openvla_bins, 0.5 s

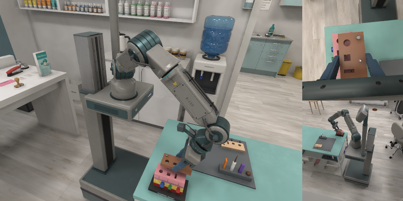R 104 242 653, -47 67 58, 34 -46 82, 56. Base. Camera 666, 5 -86 -50

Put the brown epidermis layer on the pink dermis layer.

117 135 122 126 127 127 109 128 128 128
